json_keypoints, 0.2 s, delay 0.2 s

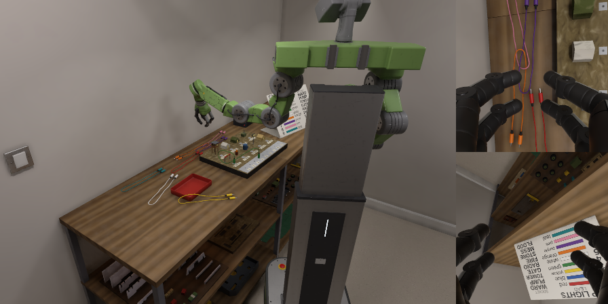R 497 -120 226, 56 10 -82, -17 99 0, 90, tips 18 -53 147, 18 53 147, -18 53 146, -18 -53 147. L 452 619 203, 38 -7 -92, -55 -82 -17, 23, tips 18 20 146, 18 -19 146, -18 -19 146, -18 18 147. Base. Camera -1278 328 921, 88 8 -47, 9 -100 0
{"right": {"points": [429.3, -131.5, 324.3, 506.3, -173.9, 225.8, 487.5, -65.5, 225.9], "thumb": [18.4, -52.8, 146.8], "index": [18.4, 53.1, 146.7], "middle": [-18.4, 53.0, 146.4], "ring": [-18.4, -53.1, 146.8]}, "left": {"points": [405.7, 627.2, 313.4, 440.1, 601.7, 199.3, 463.5, 636.5, 206.5], "thumb": [18.4, 19.5, 146.4], "index": [18.4, -19.1, 146.2], "middle": [-18.4, -18.5, 146.3], "ring": [-18.4, 18.5, 146.6]}, "base": [0.0, 0.0, 0.000]}

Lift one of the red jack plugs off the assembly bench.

{"right": {"points": [429.2, -131.8, 324.1, 506.1, -174.1, 225.6, 487.4, -65.8, 225.8], "thumb": [18.3, -53.4, 146.5], "index": [18.4, 53.0, 147.0], "middle": [-18.4, 53.3, 146.4], "ring": [-18.4, -53.3, 146.8]}, "left": {"points": [352.0, 697.6, 290.7, 389.6, 662.6, 180.1, 403.6, 703.5, 180.4], "thumb": [18.4, 19.3, 146.3], "index": [18.4, -19.4, 146.3], "middle": [-18.4, -18.9, 146.4], "ring": [-18.4, 18.7, 146.5]}, "base": [0.0, 0.1, -0.001]}
